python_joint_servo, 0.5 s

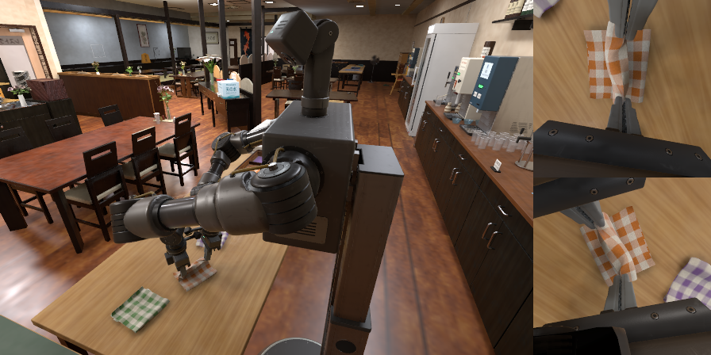R joints 69 11 -114 97 -57 -33 124, 431 -69 73, 17 8 -98, 73 -68 7, 2. L joints 72 0 -116 71 -55 -9 29, 489 19 64, 2 -9 -100, -73 68 -7, 3. Torso joints 916. Base. Camera -3 654 841, 23 -86 -45, -97 -26 0
right.servo_j([1.205, 0.199, -1.994, 1.691, -0.999, -0.576, 2.163])
right.gripper.move(0.002)
left.servo_j([1.250, 0.008, -2.026, 1.246, -0.952, -0.154, 0.498])
left.gripper.move(0.003)
torso.move(0.916)
base.move(0.000, 0.000, 0.000)

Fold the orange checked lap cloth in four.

right.servo_j([1.185, 0.206, -2.027, 1.618, -0.921, -0.552, 2.081])
right.gripper.move(0.000)
left.servo_j([1.221, -0.030, -2.042, 1.143, -0.930, -0.124, 0.451])
left.gripper.move(0.006)
